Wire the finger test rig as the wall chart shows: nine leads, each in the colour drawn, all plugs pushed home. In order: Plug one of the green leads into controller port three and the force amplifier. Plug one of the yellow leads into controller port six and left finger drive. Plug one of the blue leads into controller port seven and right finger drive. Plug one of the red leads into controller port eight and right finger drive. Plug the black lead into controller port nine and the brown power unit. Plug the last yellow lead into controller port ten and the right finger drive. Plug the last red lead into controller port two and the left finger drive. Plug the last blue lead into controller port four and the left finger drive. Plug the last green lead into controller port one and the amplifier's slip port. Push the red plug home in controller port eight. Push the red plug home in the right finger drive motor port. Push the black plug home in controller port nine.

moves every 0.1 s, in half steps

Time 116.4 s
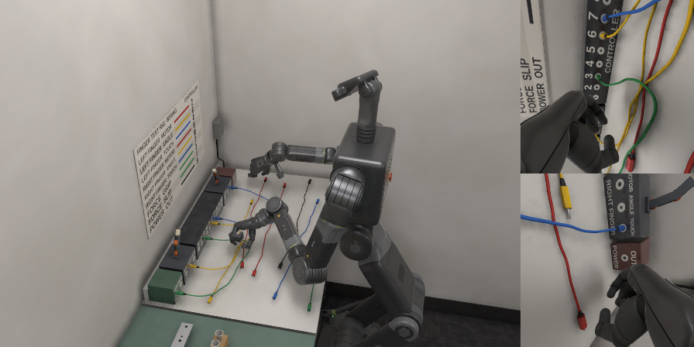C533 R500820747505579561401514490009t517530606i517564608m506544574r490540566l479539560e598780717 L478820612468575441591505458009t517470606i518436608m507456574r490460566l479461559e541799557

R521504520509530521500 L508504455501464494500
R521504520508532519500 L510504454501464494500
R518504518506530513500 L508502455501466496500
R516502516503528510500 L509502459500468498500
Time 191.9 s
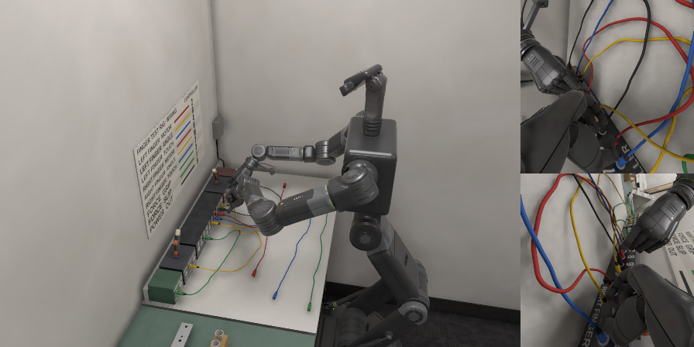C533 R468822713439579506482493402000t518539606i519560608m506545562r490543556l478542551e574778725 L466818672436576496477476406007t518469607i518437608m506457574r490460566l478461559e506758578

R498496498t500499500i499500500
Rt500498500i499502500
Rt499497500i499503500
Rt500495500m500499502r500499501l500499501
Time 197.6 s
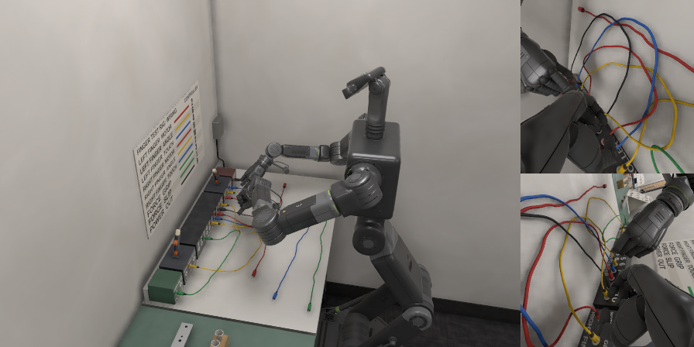C533 R483812699439579509477493403009t518530606i518564608m506543574r490540566l479539559e593778720 L478813659436576495477475406008t518470607i518436608m506457574r490460566l478461559e509759561

R503494494 B474548501
B477542500
B483531500
B491517500
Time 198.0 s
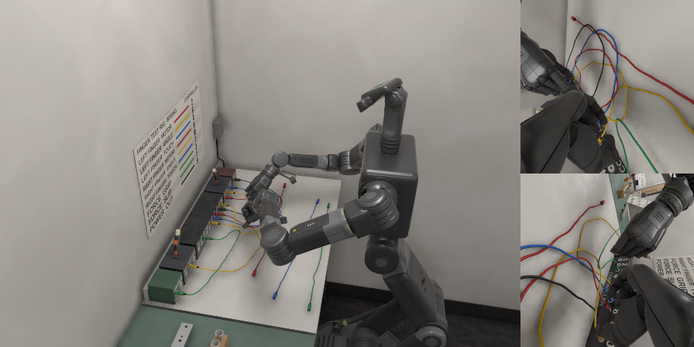C533 R489811677439578510477494403009t518530606i518564608m506543574r490540566l479539559e597778701 L484812637436576496477476406008t518470607i518436608m506457574r490460566l478461559e514759542

hold
hold
hold
hold
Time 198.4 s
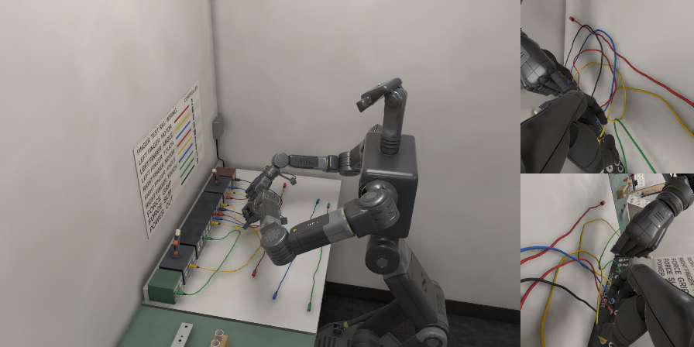C533 R489812678439579509477493403009t518530606i518564608m506543574r490540566l479539559e598778699 L483813638436576495477475406008t518470607i518436608m506457574r490460566l478461559e514759541

hold
hold
hold
hold
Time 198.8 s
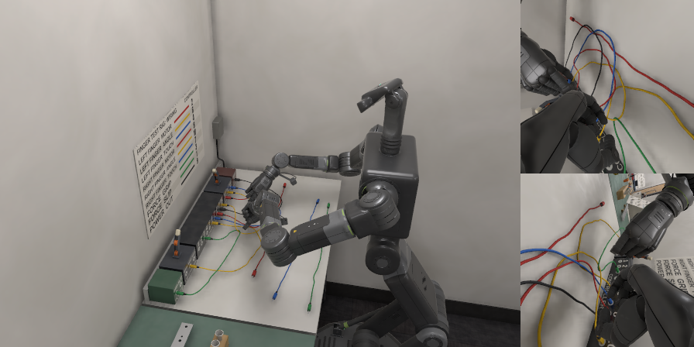C533 R489811677439578509477493403009t518530606i518564608m506543574r490540566l479539559e598778699 L484813637436576496478476406008t518470607i518436608m506457574r490460566l478461559e514759541

hold
hold
hold
R504498499500502500500 L501498494500498500500
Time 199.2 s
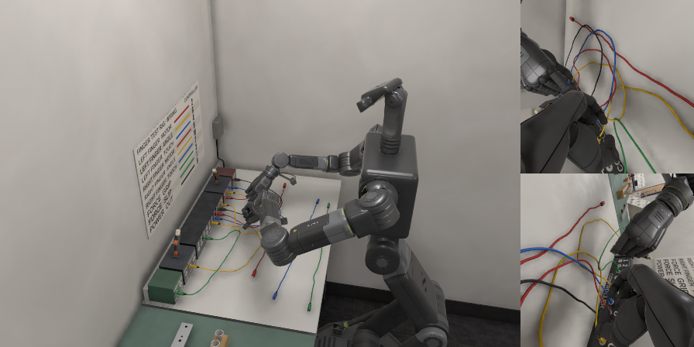C533 R489811677439578509477493403009t518530606i518564608m506543574r490540566l479539559e598778699 L484813638436576496477476406008t518470607i518436608m506457574r490460566l478461559e514759541

R509500507500506500500 L503500490502494502500
R514500518500516498500 L506502481502484504500
R522500527501524494500 L507504473505476507500
R525502535501530490500 L508504469508472513500
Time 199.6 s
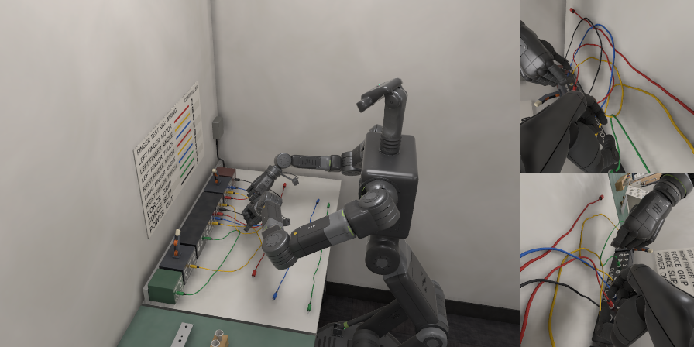C533 R491812681441580514468493406009t518530606i518564608m506543574r490540566l479539559e601778701 L484813634435575491487477404008t518470607i518436608m506457574r490460566l478461559e516761539

R527504539500530486500 L508506467510470517500
R527504539500532482500 L510506466511470523500
R525502541501532478500 L510506464513468525500
R525502539501532476500 L510506464515470526500
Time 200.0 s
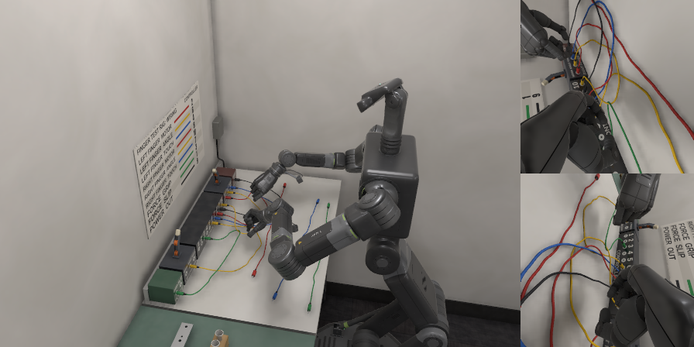C533 R497813689456586526448498415009t518530606i518564608m506543574r490540566l479539559e605776703 L486815628428567482510484402008t518470607i518436608m506457574r490460566l478461559e521770535

R525502541501532476500 L508506465515470526500
R525502539503532475500 L510508464515470526500
R525502541505530475500 L510506464517470524500
R525504541507530479500 L508506465517470522500e530530494
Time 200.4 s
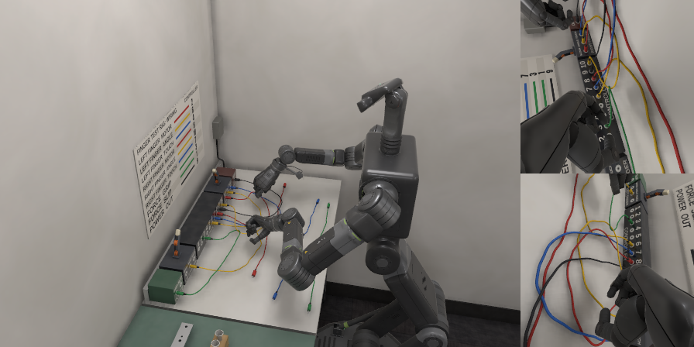C533 R503815698477591534431510428009t518530606i518564608m506543574r490540566l479539559e605774705 L487816621422557473532499405008t518470607i518436608m506457574r490460566l478461559e529778532

R525506541508530481500 L506506465516472518500
R525506539508530485500 L506506467518472514500
R527504539511530489500 L508506465517472508500
R527506539513528494500 L506504465515472504500
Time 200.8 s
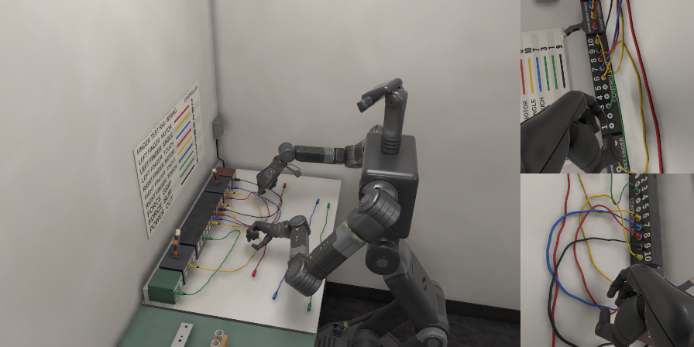C533 R509816707495591542420522445009t518530606i518564608m506543574r490540566l479539559e605773706 L488817614423553465549514414008t518470607i518436608m506457574r490460566l478461559e534783531

R527506539514528500500 L506502465514472498500
R529506539515530506500 L506502465513470492500
R529504541515530510500 L504502465511470489500
R529506541516530514500 L504504465508472485500
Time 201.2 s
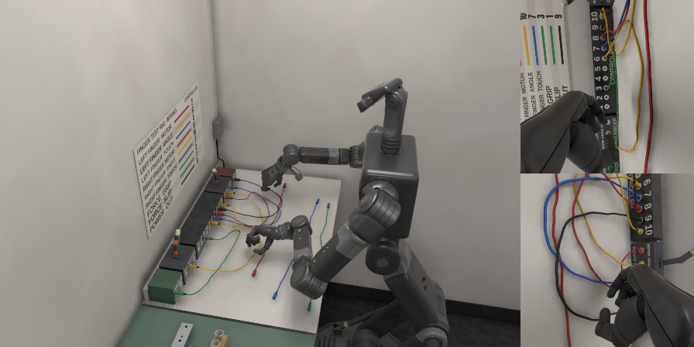C533 R514818716502586551410523464009t518530606i518564608m506543574r490540566l479539559e611773706 L489818606433560455566519427008t518470607i518436608m506457574r490460566l478461559e538786531

R529506541516530516500 L502502466508472483500
R529506539514530518500 L502502466506470481500
R529508539515530520500 L502502466505470479500e504502512
R527508539513530521500 L502504466503470479500e502502512
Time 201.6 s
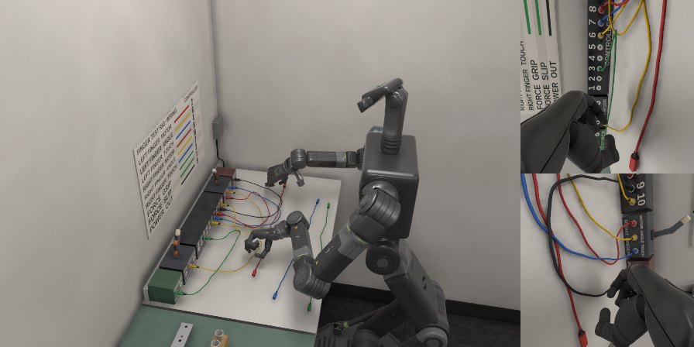C533 R520819725503581558402514486009t518530606i518564608m506543574r490540566l479539559e619776704 L491820600452569446581512443008t518470607i518436608m506457574r490460566l478461559e540788532

R527506541512532519500 L502502466504468481500e504502512
R530506543510532517500 L502504466502468484500
R529506541510532515500 L502504466502470488500
R527506539507530511500 L502504466503470492500
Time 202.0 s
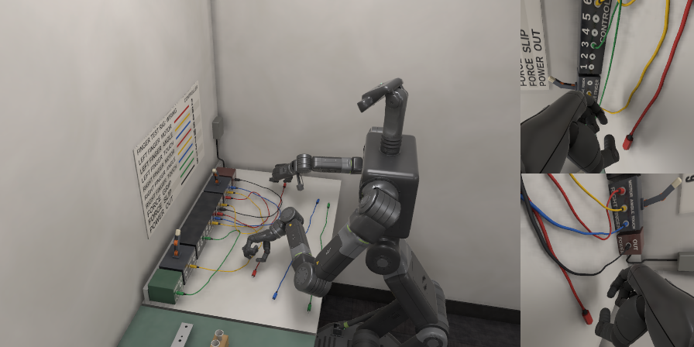C533 R526821733507578563400502508009t518530606i518564608m506543574r490540566l479539559e624781698 L492821593472575440592503461008t518470607i518436608m506457574r490460566l478461559e541788534

R523504535505528507500 L502504467503472496500
R515502526502520502500 L501502478502480498500
R510502515502512500500 L500500486500488500500
R503498506502506500500
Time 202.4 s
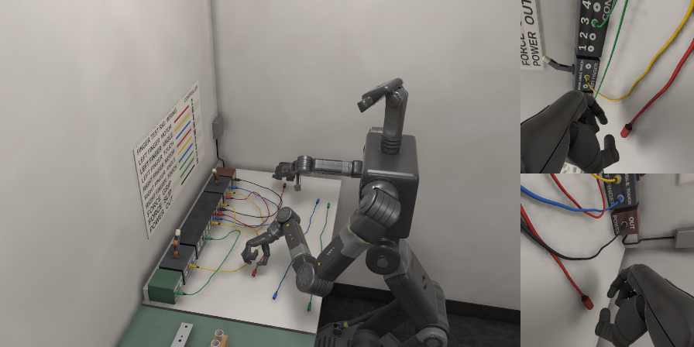C533 R530822739514577563403499523009t518530606i518564608m506543574r490540566l479539559e624783695 L492821588483577438597502475008t518470607i518436608m506457574r490460566l478461559e542789535

L499500496
hold
hold
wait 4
R498498498
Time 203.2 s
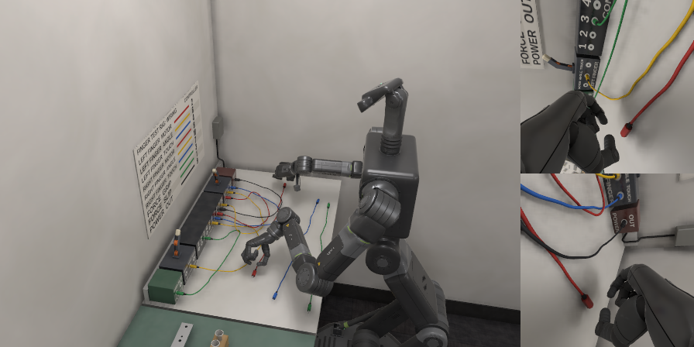C533 R530822739514577563403499524009t518530606i518564608m506543574r490540566l479539559e624784695 L492821588483576438597502476008t518470607i518436608m506457574r490460566l478461559e542789535

hold
hold
hold
R501510496500498500500 L500512498
R503524494 L499526496502502500500
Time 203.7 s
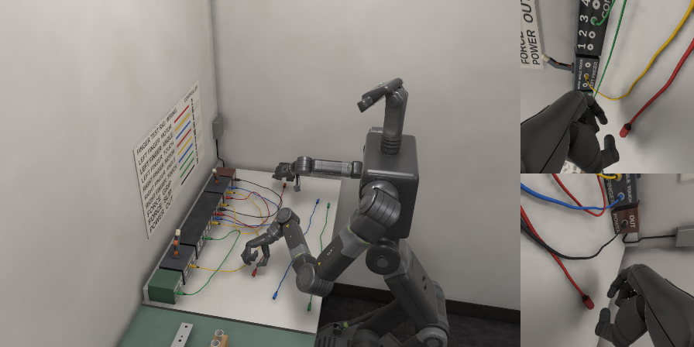C533 R530823739514577563403499523009t518530606i518564608m506543574r490540566l479539559e624784694 L492823588483576438597502476008t518470607i518436608m506457574r490460566l478461559e543789535

R503540494500496500500 L501542496
R501546494500496500500 L501546496500504500500
R501536496 L502538498
R502520498 L500522498
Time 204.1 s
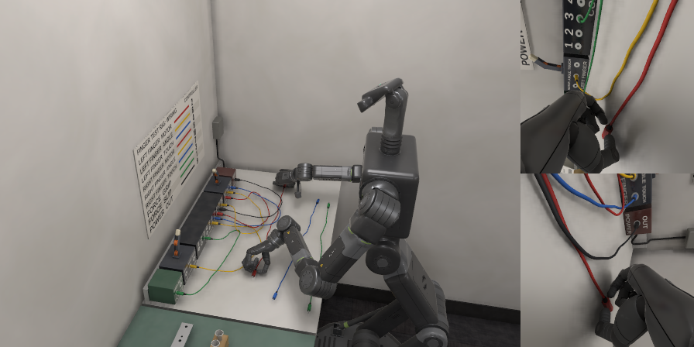C533 R530831739513577563402499522009t518530606i518564608m506543574r490540566l479539559e624786692 L493831587482576438597502474008t518470607i518436608m506457574r490460566l478461559e545791534

R500506500
R500502498 L500502498
Ri500499500
Li500501500
hold
Rt501504500i501495500 Lt501495500i501505500
hold
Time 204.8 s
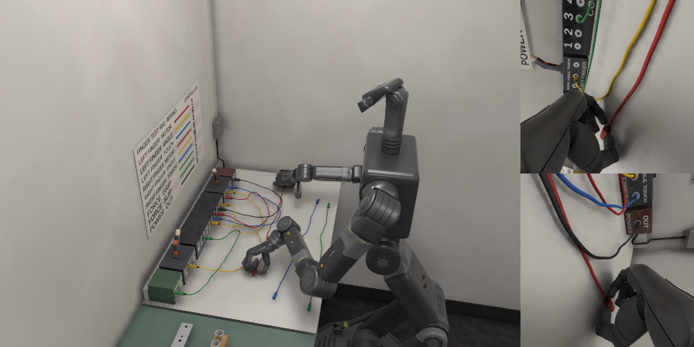C533 R530831739513577563402498522007t517531606i518563608m506543574r490540566l479539559e624786692 L493831587482576438597502474007t517469606i518437608m506457574r490460566l478461559e545791534

Li500505500
Rt500502500i500495500 Lt500501500
Rt500501499i500497499 Lt501496497i501507496m500500499r500500499l500500499
Rt501509495i502490494m500500497r500501498l500501498 Lt502488493i503514492m500500497r500500497l500500497
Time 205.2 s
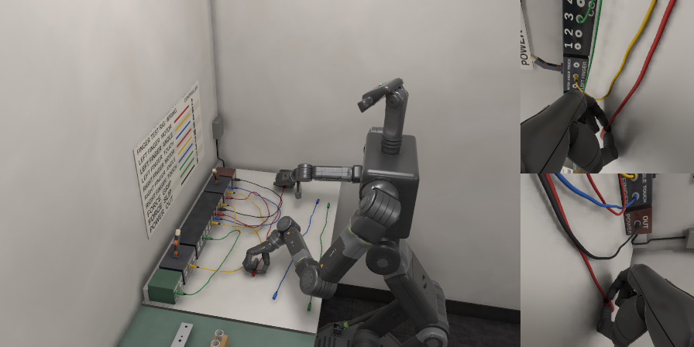C533 R530831739513577563402498522003t517534606i518560608m506543574r490540566l479539559e624786692 L492831587482576438597502474003t517466606i518440608m506457574r490460566l478461559e545791534

Rt502516490i503484489r500500497l500500497 Lt503481489i504518488l501500497
Rt503518489i504482488m500500497 Lm500500497r500500497
Rt502519489i503481488m500500497r500500497l501500498 Lt502480488i503519488m500500497r500500497l501499498
Ri503480488m500500497r500500497l501501498 Lm500500497l501499498
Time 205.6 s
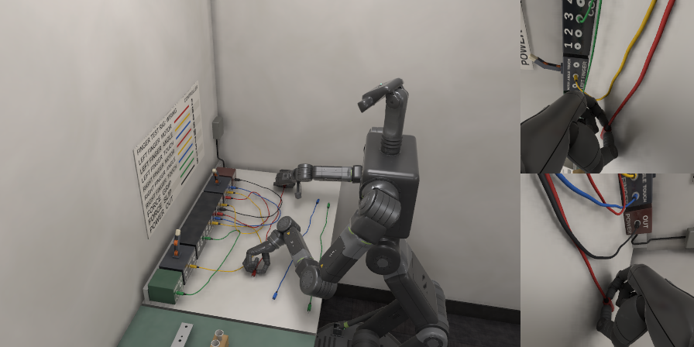C533 R530831739513577563402498522002t518535605i519559607m506543571r491540562l479539556e624786692 L493831587482576438597502474002t518466606i519441607m506457570r490460562l479460556e545791534

Rm500500497l501501498 Lm500500497r500500497l500500498
Rm500500497r500500497l500500498 Lm500500497r500500497l500500498
R500500500 L500500498
R500496500t503520488m500500497r499501497l500500498 L500494498m500500497r500499498l500499498
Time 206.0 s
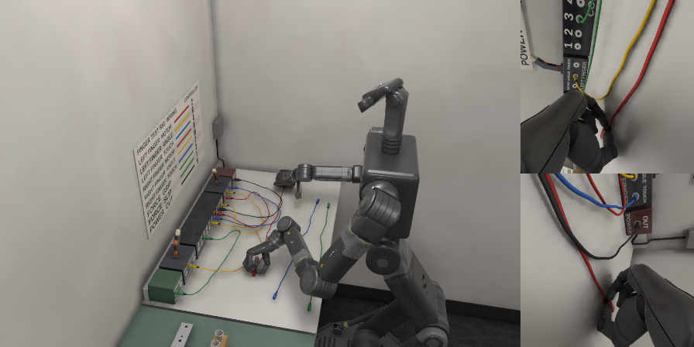C533 R530831738513577563402498522002t517535606i518559608m506543567r491540559l479540554e624786692 L493831587482577438597502474001t518465606i518441608m506457567r490460559l479460554e545791534

R500484498 L500482498
R500468498t502518489i504482488m500500497l500501498 L498464496t502484491i504516490m500500497r500499498l500499498e485492494
R495454489502496500500t501514492i503486491m500501498r500501498 L492450497500506500500t501488494i502513493l500499498
R485448474502490498500t501509495i502490494m500501498 L483444494500514498500t501491495i502510494m500499498r499499498
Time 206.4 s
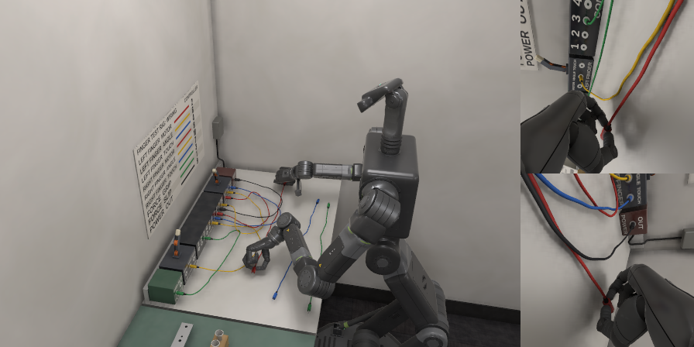C533 R530827738512577563402499521002t518535606i518559608m506544564r490541557l479540552e625785693 L492825587481576438596502473001t518465606i518441608m506457563r491459557l478458551e543790533

R470450451502482498500r500501499l500501499 L477450493501522494500
R455456431501476496500m500501499r500502499 L471464492501528490500m500498499r499498499
R447470416501470496500 L464480490500530486500
R444482412501468496500 L461490491500532482500
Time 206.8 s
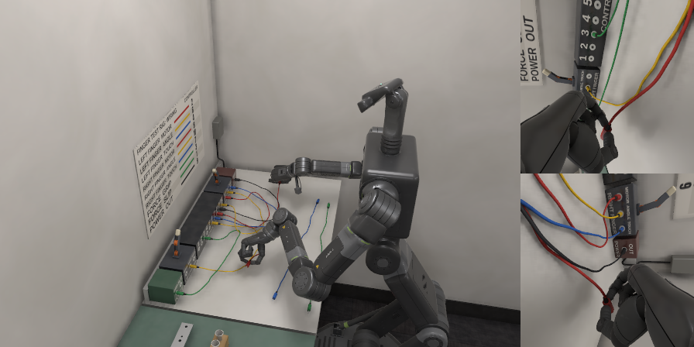C533 R522818726504575566400501505003t518534606i518559608m506545562r490543555l478541551e621784695 L486818586475578442590496456003t518466606i518441608m506455562r490457555l478458550e538786527

R446494412499468496500 L463498491499532478500
R444498410499466496500 L463498491501532476500t500490495m500500501
R444498410501466496500 L464498490501530476500t501488494i503512493
R444498412501468496500 L464498490503530475500t501486492i503514491
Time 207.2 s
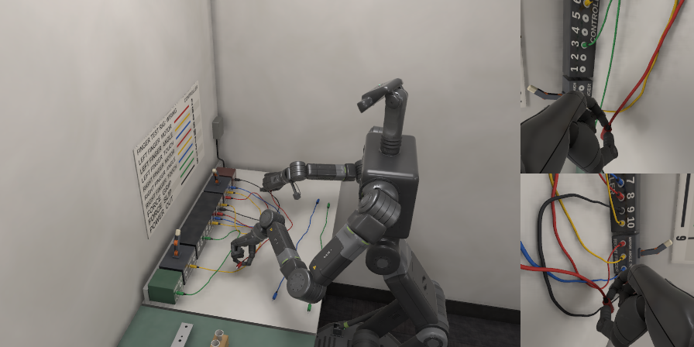C533 R510818708491575566402504483003t518534606i518559608m506545562r490543555l478541551e614785694 L479818585476582447576483438002t518466606i519441608m506454562r490457555l478458550e534781521

R444498412501468496500 L464498490505530477500t501484491i502516490
R446498412499466496500 L463498491507530479500t502482490i501518488
R446498412502466498500 L464498490510530481500t503480488i502519486e479470475
R446498412502466498500t500509495 L464496490510530485500i503520486
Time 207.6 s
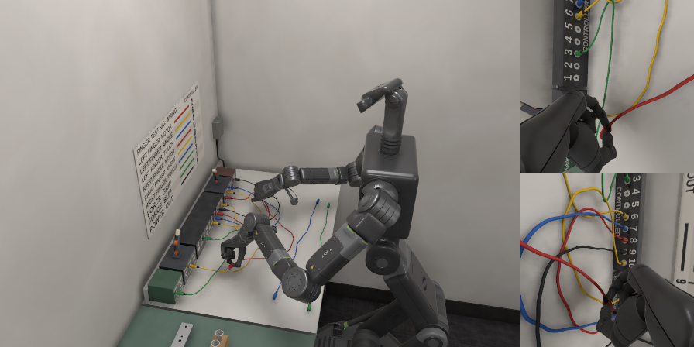C533 R499818691479575563408507461003t518534606i518559608m506545562r490543555l478541551e605786691 L472818584478587455558475423002t516465606i519441608m506454563r490457555l478458550e530776517

R445498414501468496500 L464496488511530491500
R445498414499468496500t500510495 L466498488514530496500
R445498414499468496500t501512493i503488492 L466498488514530502500
R447498414501466496500t501510495i502490494 L468498488515528506500
